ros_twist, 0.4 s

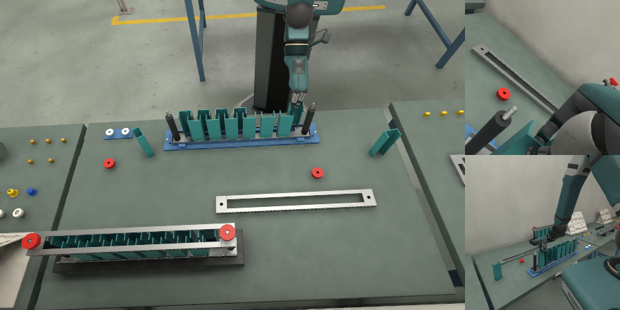R 484 137 150, 6 3 -100, 96 26 7, 0, tips 15 40 124, 16 53 125, 7 45 64. Base. Camera 1047 154 773, -47 -19 -86, -32 95 -4

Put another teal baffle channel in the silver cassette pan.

twist: {linear: {x: 0.006, y: 0.001, z: -0.003}, angular: {x: -0.02, y: -0.01, z: 0.02}}
gripper: {position: 0.000}
thumb: {thumb_x: 0.000, thumb_y: 0.000, thumb_z: 0.000}
index: {index_x: 0.000, index_y: 0.000, index_z: 0.000}
middle: {middle_x: 0.000, middle_y: 0.000, middle_z: 0.000}
cmd_vel: {linear: {x: 0.000, y: 0.000}, angular: {z: 0.000}}
